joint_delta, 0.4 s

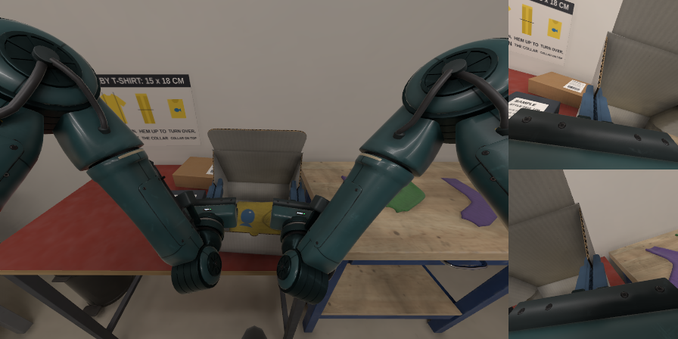R joints 121 3 -140 133 -156 115 154, 462 -106 167, 98 -16 7, -16 -99 -6, 3. L joints 124 2 -146 133 -164 107 157, 476 96 165, 100 2 8, 2 -100 6, 3. Torso joints 279. Base. Head 0 32. Camera 119 0 430, 85 0 -52, 0 -100 0

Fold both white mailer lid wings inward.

R534438477527569505583519 L498500501499502500500501 B500500500 E501501
